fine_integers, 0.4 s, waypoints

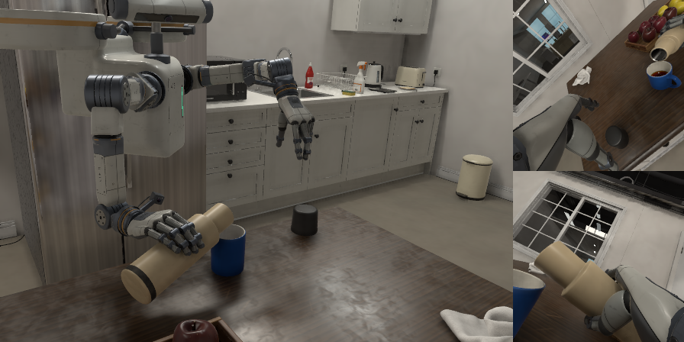R 337 -568 106, 78 -27 -57, 46 -37 81, 54, tips 16 12 124, 21 83 125, 5 81 125, -12 83 121, -27 87 108. L 486 -189 231, 0 0 -100, -62 79 0, 96, tips 15 13 123, 24 -106 124, 7 -107 125, -10 -40 66, -22 -39 60. Camera 585 -1290 539, -16 93 -32, 98 18 4
33697,-56773,10576,19957,11327,7913,5450,1597,1228,12389,2084,8267,12519,469,8089,12500,-1209,8290,12109,-2716,8655,10803,48585,-18892,23100,10260,-29660,0,9600,1515,1286,12277,2419,-10610,12418,667,-10657,12548,-981,-4045,6632,-2153,-3921,5952

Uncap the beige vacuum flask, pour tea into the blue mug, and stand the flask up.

33637,-56740,10690,19946,11361,7839,3929,1622,5828,10990,2124,6144,12316,495,6995,12243,-1210,7558,11997,-2716,8254,10903,48562,-18849,23124,10261,-29660,10,9600,1514,1305,12286,2413,-10609,12430,659,-10716,12533,-982,-4053,6629,-2125,-3886,5927
